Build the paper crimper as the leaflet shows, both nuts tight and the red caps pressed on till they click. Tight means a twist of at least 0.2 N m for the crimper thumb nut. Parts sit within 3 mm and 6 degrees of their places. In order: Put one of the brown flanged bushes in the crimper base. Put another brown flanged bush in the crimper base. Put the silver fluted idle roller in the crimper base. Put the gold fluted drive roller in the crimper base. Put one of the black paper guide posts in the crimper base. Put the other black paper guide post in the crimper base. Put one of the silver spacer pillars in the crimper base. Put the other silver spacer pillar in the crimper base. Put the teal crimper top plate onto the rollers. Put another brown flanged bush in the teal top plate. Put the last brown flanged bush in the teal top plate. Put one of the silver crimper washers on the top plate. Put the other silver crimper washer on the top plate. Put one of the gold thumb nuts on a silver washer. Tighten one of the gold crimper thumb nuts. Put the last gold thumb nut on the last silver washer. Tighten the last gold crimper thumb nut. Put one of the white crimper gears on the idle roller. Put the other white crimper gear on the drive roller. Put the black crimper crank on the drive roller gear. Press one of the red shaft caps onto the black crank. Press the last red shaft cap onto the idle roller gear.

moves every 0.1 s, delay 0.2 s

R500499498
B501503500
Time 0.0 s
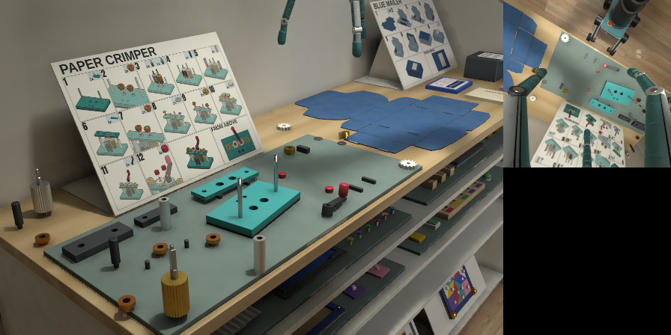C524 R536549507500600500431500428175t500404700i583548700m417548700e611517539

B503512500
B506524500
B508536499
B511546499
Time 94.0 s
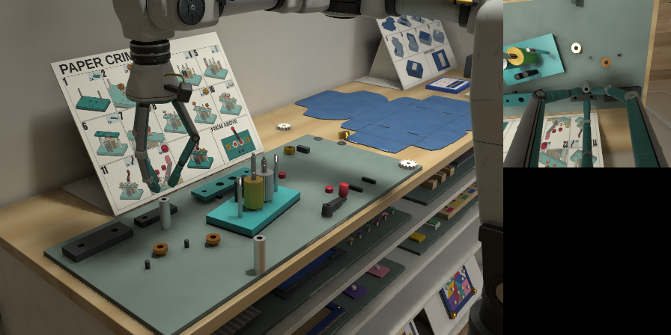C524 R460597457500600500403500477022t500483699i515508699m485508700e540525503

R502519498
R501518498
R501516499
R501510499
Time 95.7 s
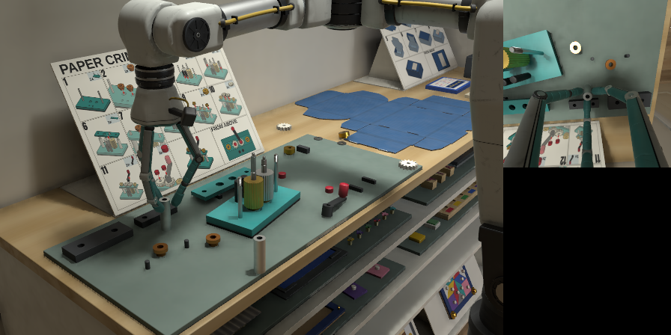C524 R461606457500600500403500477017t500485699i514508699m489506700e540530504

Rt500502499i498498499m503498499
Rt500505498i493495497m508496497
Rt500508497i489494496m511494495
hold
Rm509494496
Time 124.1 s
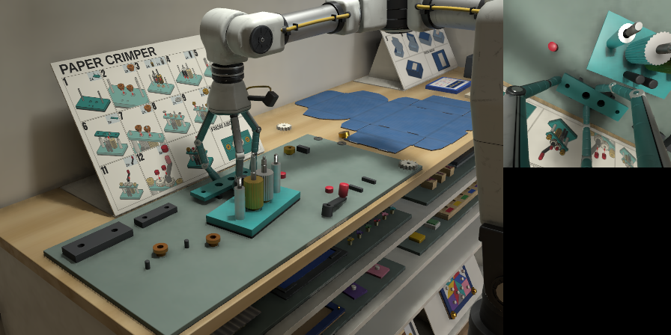C524 R487616499500600500433501426067t500435700i523512699m475513699e573537532

Rt500502499
Rt500501499
hold
Rt500503499
R501499499t500506500
Rt500508500
hold
R500498499
R500490498t500502501m511496497
R501478497t500503502
R504462493500499500500t500503502e503479502
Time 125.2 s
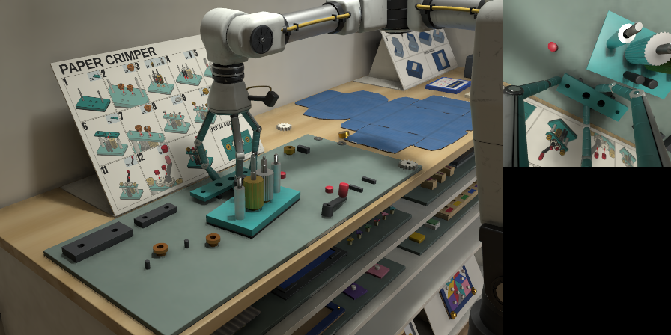C524 R487616499500600500433500426066t500436699i523512699m475513699e573536532

R507448487500498500500t500505502e504472502
R515441477500496500500t500507501e506468502
R522440466500494500500t500507500e506469501
R527441459500493500500e506469500
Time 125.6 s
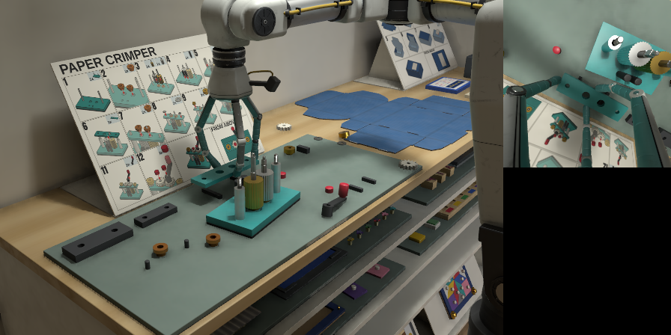C524 R488604497500600500434500425067t500435701i523512699m475513699e574529532

R528444455500492500500e504469498
R527459455500492499500
R526477458499493499500
R519498469499495499500
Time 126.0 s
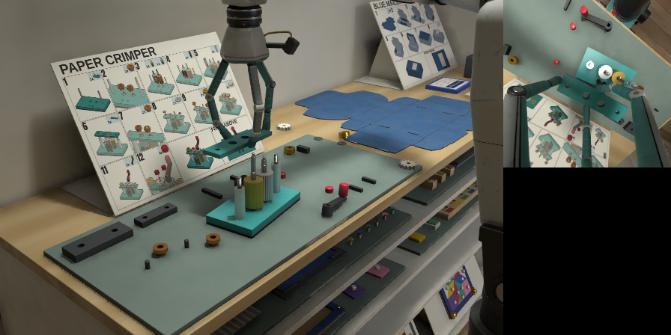C524 R497585484499600501440500420066t500436700i523512699m475513699e575518532

R511512482
R504514492
R501509497
hold
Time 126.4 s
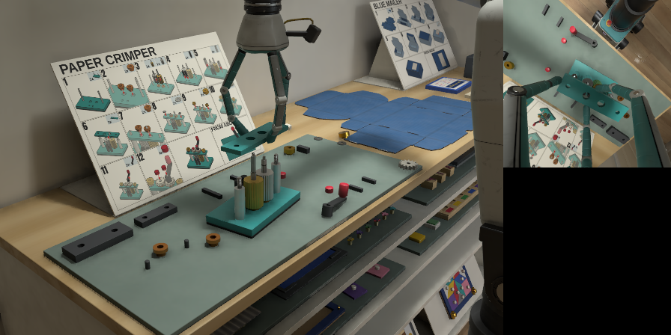C524 R503584475500600500445500417066t500437700i523512699m475513699e574519532

hold
hold
R501500499
R501502499501500500500
R501504499
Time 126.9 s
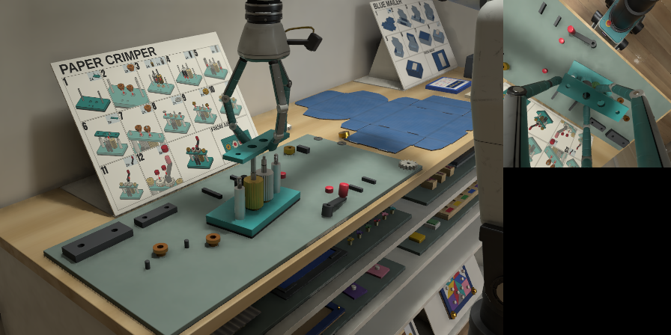C524 R503586474500600500445500417066t500437700i523512699m475513699e574519532

R501505499
R500506499501499500500
R500506499
R500506498
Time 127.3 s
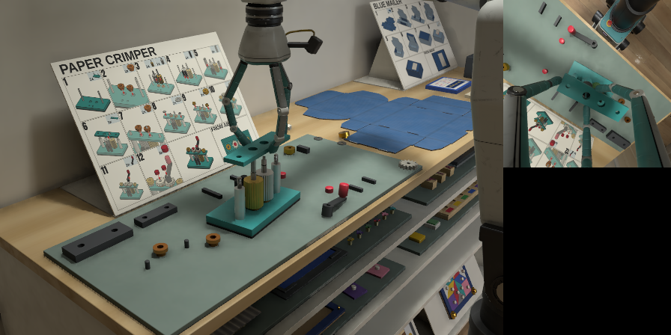C524 R503587475500600500445500417066t500437700i523512699m475513699e574520532

R501507498
R501507498
R501507499
R500506499
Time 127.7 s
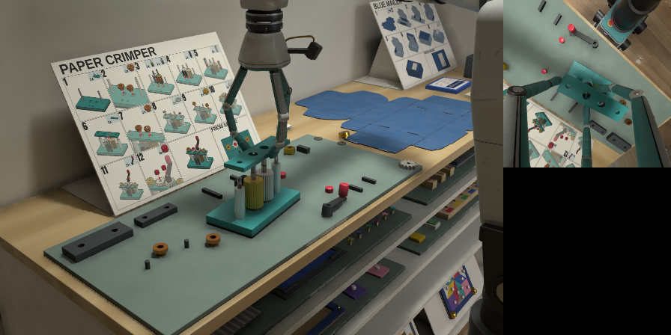C524 R503590475500600501445501416066t500437700i523512699m475513699e574522532

R500506499
R500504498
R500502498
hold
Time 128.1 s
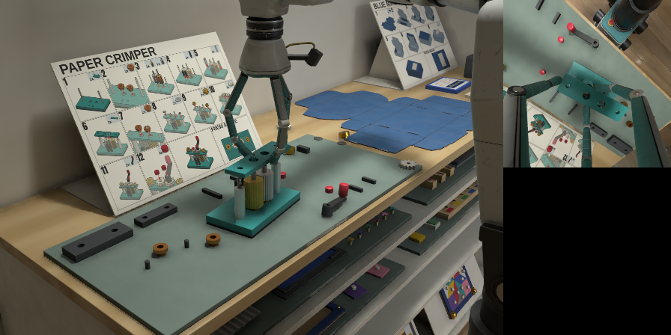C524 R503592475500600501445501416066t500437700i523512699m475513699e574523532

hold
R500499499
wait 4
R500499498
R499500498
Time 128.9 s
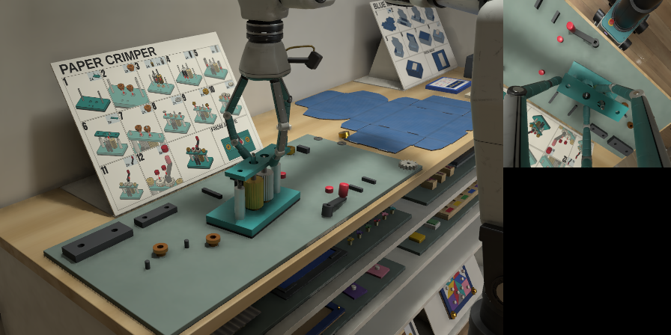C524 R503593475500600501445501416066t500437700i523512699m475513699e574524532

R499501498
R499501498
R500501498
R500501498
hold
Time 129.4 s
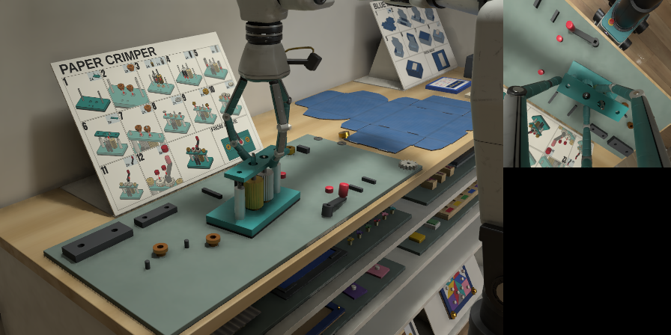C524 R503594475500600501445501416066t500437700i523512699m475513699e574524532

R500501498
hold
R500501498
hold
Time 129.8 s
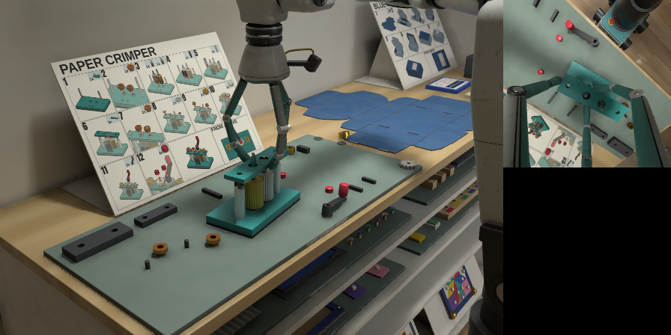C524 R503594474500600501445501416066t500437700i523512699m475513699e574524532

R500501498
R499501498
hold
hold
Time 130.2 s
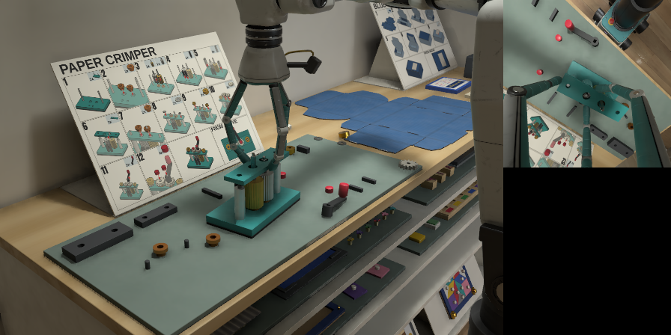C524 R503595474500600501445501416066t500436700i523512699m475513699e573525532

R500499498
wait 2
R500503498
R500506499
R501509499
R501508500
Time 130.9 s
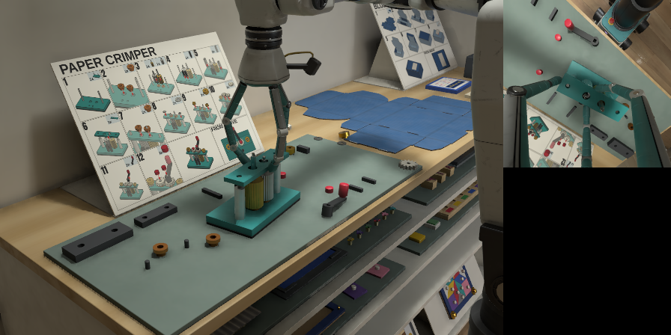C524 R503596474500600501445501416066t500436700i523512699m475513699e573525532

R501506499
hold
hold
hold
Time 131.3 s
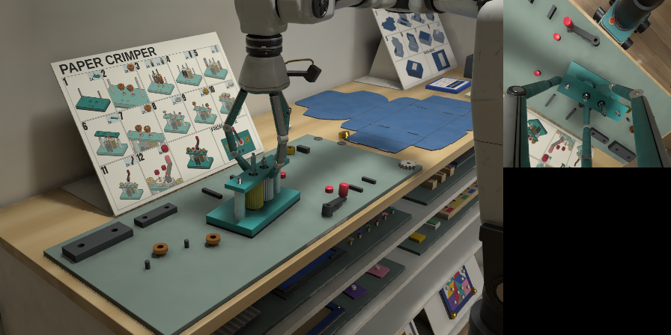C524 R503599474500600501445501416066t500436700i523512699m475513699e574527532

R500499499
hold
Rt500501500i494498499m506498499
R500500499t500499500i499500500m500499500
Ri501500500m499500500
Rt500499500i501501500m499501500
Rt500498500i502501500m498502500
Rt500497500i502502500m498502500
R500499498t500491500i511507500m489507500
Rt500486500i520512500m480512500
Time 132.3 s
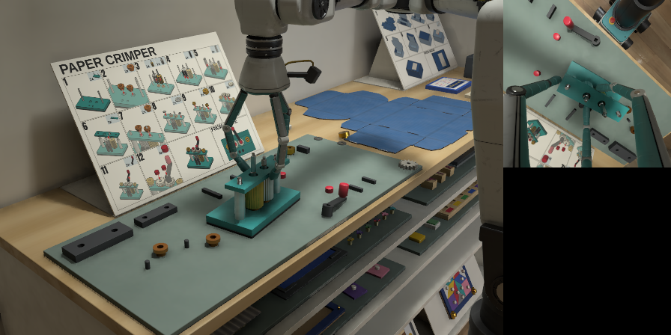C524 R503599475500600501445501416072t500433700i526514699m472515699e574527532

Rt500482499i527517500m473517500
Rt500485499i526516500m475515500
Rt500493500
Rt500499500
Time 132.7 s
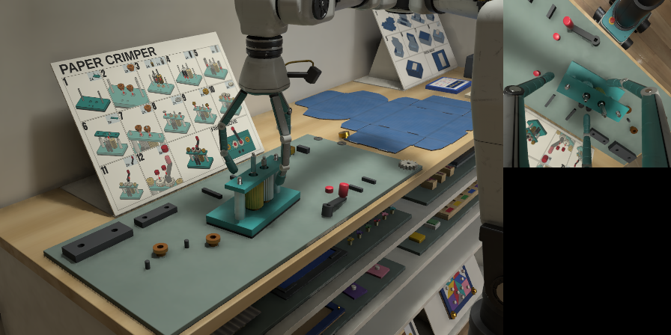C524 R503599475500600501445501416128t500414700i553531700m445531700e574527532

Rt500503500
Rt500504500i501501500
Rt500504500
Rt500504500
Rt500504500
Rt500504500
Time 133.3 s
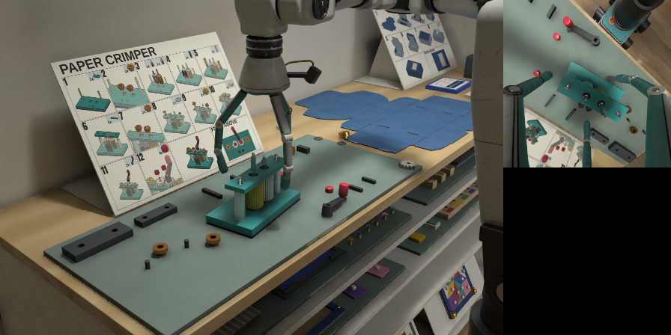C524 R503599474500600501445501416136t500419700i561536700m438535700e574527532

Rt500504500
Rt500504500
Rt500505500
Rt500505500
Rt500504500
hold
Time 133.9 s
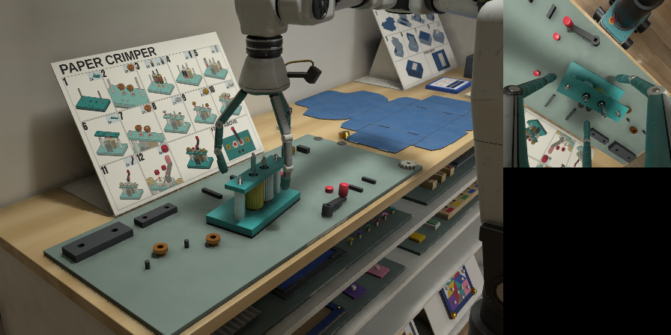C524 R503599474500600501445501416131t500426700i561536700m438535700e574527532

hold
Rt500501500
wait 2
R500494499
R500484498
R500474498
R501469498
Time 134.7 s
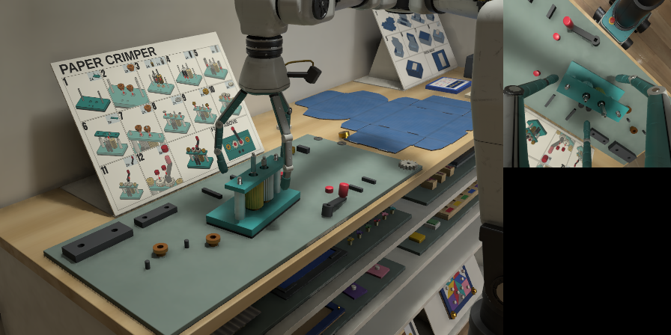C524 R503598475500600501445501416130t500429700i561536700m438535700e574526532

R501474498
R501483498
hold
hold
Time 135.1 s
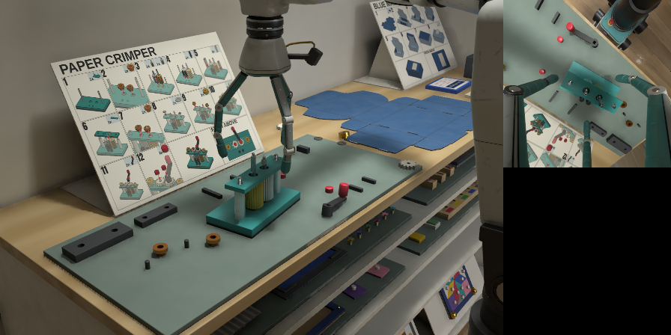C524 R503590474500600501445501416130t500429700i561536700m438535700e574522532

hold
hold
Rt500494500i505503500m495503500
Rt500489500i510506500m490506500
Rt500484500i514508500m486508500
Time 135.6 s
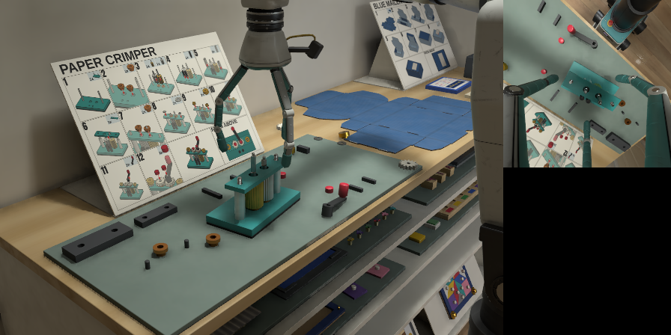C524 R503589474500600501445501416132t500427700i562536700m437536700e574522532

Rt500484500i515508500m485509500
Rt500486500i512507500m488507500
Rt500492500
hold
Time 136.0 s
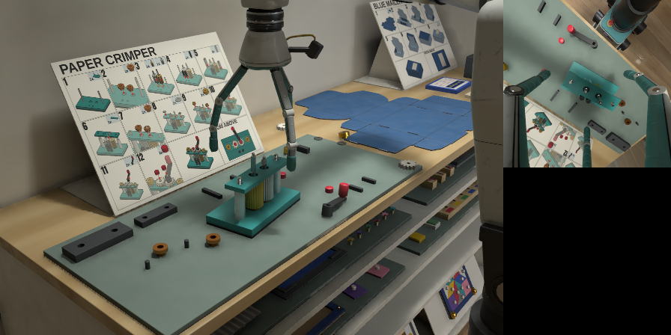C524 R503589474500600501445501416175t500407700i581547700m419547700e574522532

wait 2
R499493498t500506500i495497500m505497500
R497487497t500512500i490494500m510495500
R491483492t500511500m510495500
R485485485t500511499i491495499m509495499
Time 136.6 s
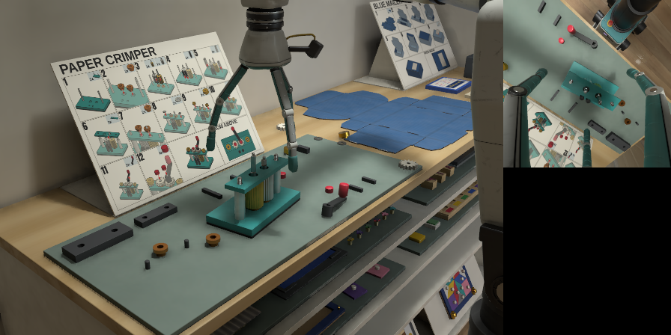C524 R503587474500600501445501416167t500410700i578545700m422545700e574521531

R475495476t500511500i491495500m509495500
R467506469t500511500i491494500m509494500e464502478
R463515465t500512500i490494500m510494500e460506474
R462517465500499500500t500512500i490494500m510494500e461506472
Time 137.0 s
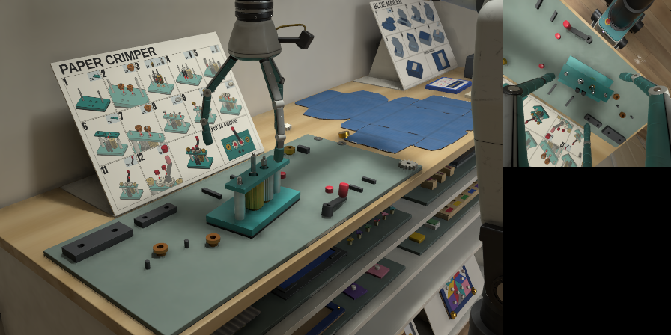C524 R496585468500600501445501416139t500425700i566538700m434538700e565519526

R462516465t500512500i490495500m510495500
R462515465t500512500i490494500m510494500
R461518466t500512500i490494500m510494500
R461519466t500512500i490494500m510494500
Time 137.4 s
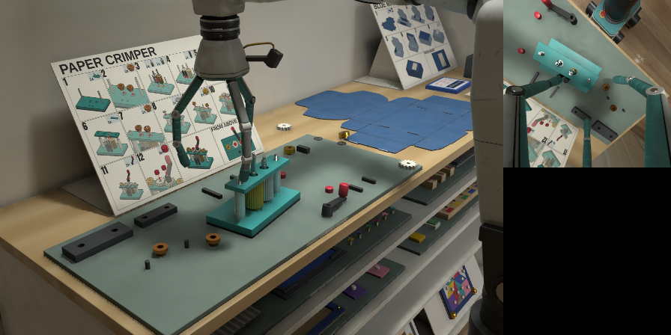C524 R484590457501600501446501416110t500440700i553531700m447531700e552521516

R461519465500499501500t500512500i490494500m510494500
R462518465t500512500i490494500m510494500
R465517467t500512500i490494500m510494500
R469516471t500512500i490494500m510494500
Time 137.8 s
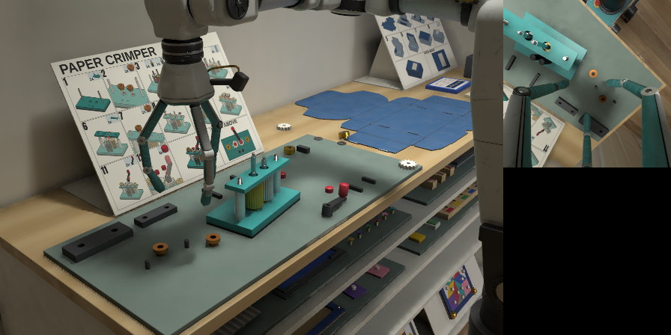C524 R471597446501600501447501415079t500456700i541523700m459523700e541525504

R477519477t500512500i489494500m511494500e484509475
R485522484t500505500i489494500m511494500
R492521491t500505500i495497500m505497500
R497517495t500503500i495497500m505497500
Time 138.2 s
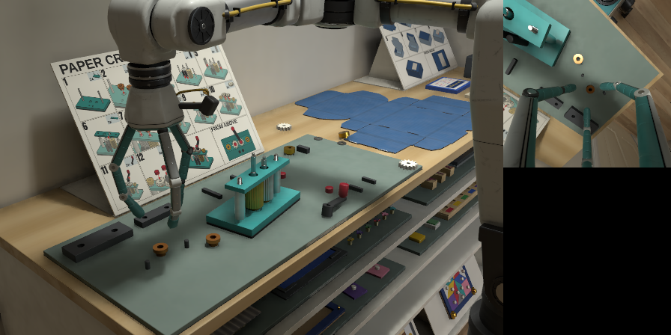C524 R462603438501600501447501415050t500470700i528516700m472516700e534529494

R500511497t500505499i496497499m504498499
Rt500510497i487493496m513493496
Rt500501500i499500500m501500500
Rt500497501
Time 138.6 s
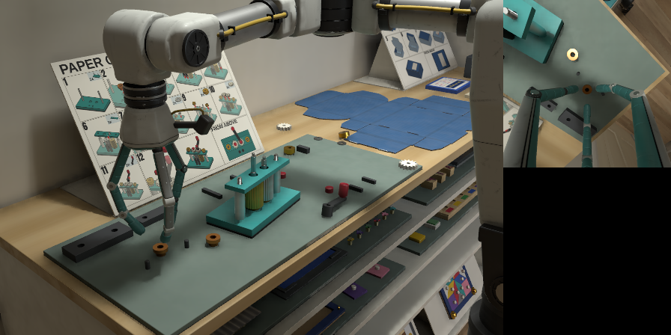C524 R461608437501600501447501415035t500476698i520511698m480512698e533531493

R500499499
hold
R500503499m499500500
R500511500500499500500
R500518500
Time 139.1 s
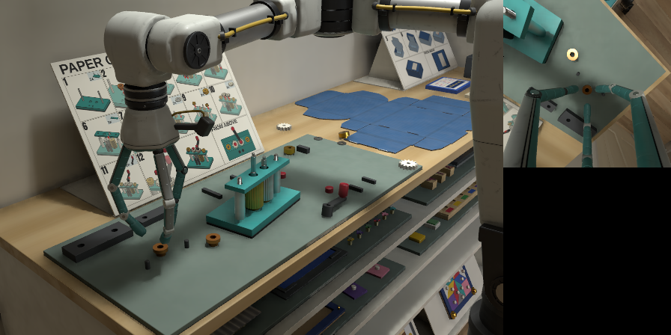C524 R461608437500600501447501415040t500473699i522513700m478513699e533531493

R500521499
R501518498
R501511498
hold
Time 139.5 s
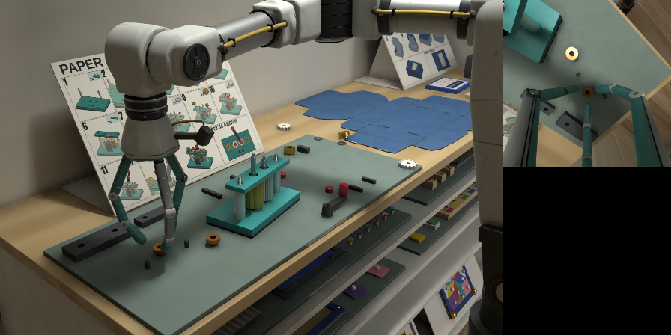C524 R461614437501600501448501415040t500473699i522513700m477513699e533535493

hold
hold
hold
hold
hold
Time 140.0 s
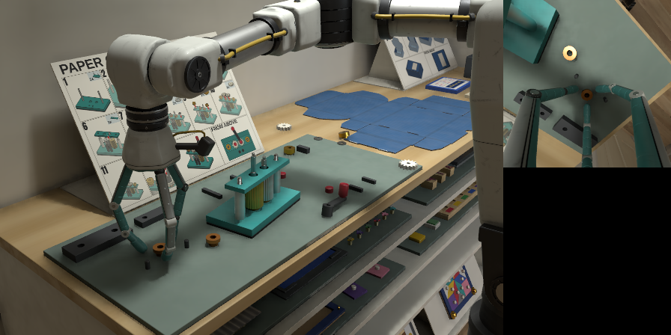C524 R461616437501600501448501415040t500473699i522513700m477513699e533536493

R501500500
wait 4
R500498499t500505500i496497500m504498500
R500497499
Rt500505500i496497500m504498500
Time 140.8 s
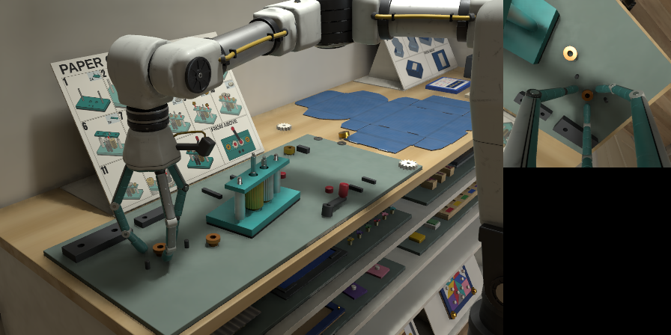C524 R461616437501600501448501415039t500474699i522513700m478513699e533536493

Rt500505500i496498500m504498500
Rt500505500i496498500m504498500
Rt500505500i496498500m504497500
Rt500505500i496498500m504497500
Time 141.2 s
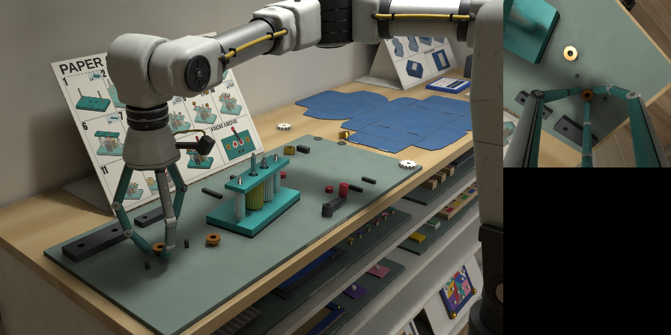C524 R461616437501600501448501415025t500482699i516509699m483510699e533536493

Rt500505500i496497500m504497500
Rt500499500i500499500m501500500
Rt500505498i494496497m506497497
Rt500510496i488493495m512493495
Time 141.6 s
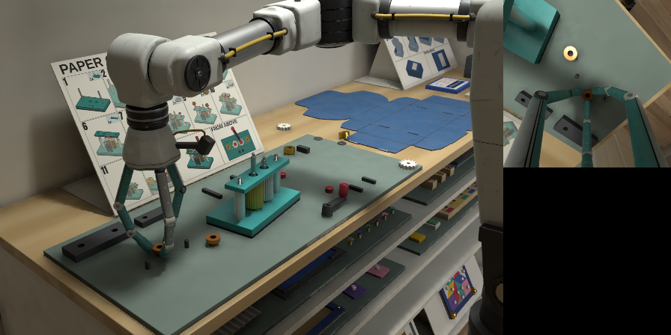C524 R461616437500600501448501415020t500484700i515509700m486508700e533536493

Rt500514495i483491493m516491494
hold
Ri484490494
Rt500511497
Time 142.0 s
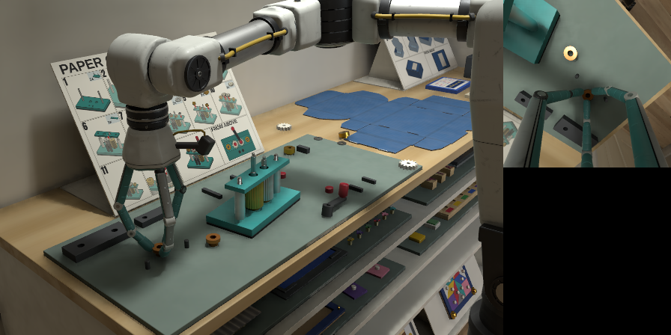C524 R461616437501600501448501415018t500486698i514509699m487507699e533536493

R501495499
R503486499
R506473502500499500500
R511461510499496500500i484489493m515493494e509478516
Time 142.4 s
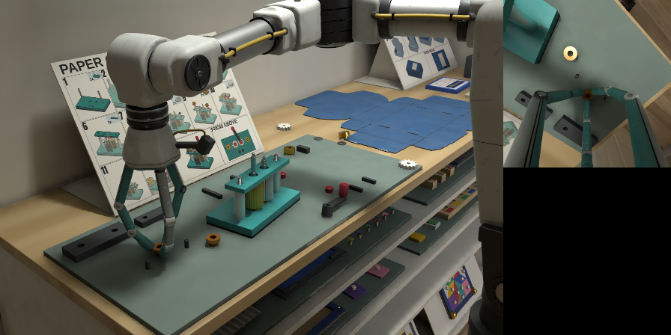C524 R461614437501600501448501415017t500486699i514509699m487507699e533535493

R520454520499493500500
R532454531499489500500
R541458538499486500500
R546463543499485500500
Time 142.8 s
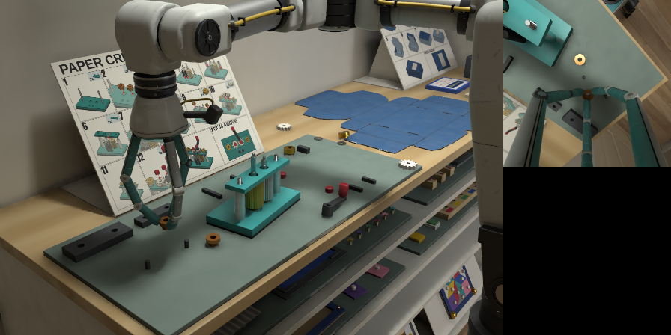C524 R467601442500600500453500412017t500486699i514508699m487507699e538528501

R548465544499484499500i484490494m515494495
R547465544499484499500e546483542
R547464542499484499500
R547464540499485499500
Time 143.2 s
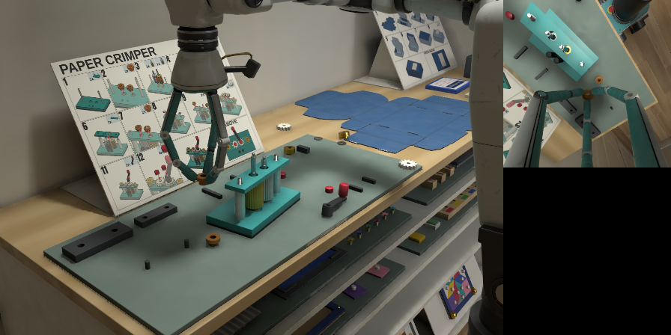C524 R482589457500600498470498405017t500486699i514508699m487507699e553523517

R546472537499485499500
R541487534499486499500
R532503527500489499500
R519515516500493498500
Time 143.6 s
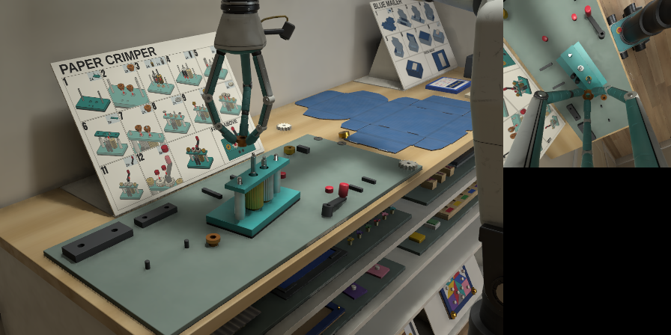C524 R496580470500600497487497401017t500486699i514508699m487508699e569519529

R508517507
R502512500
R500505499
hold
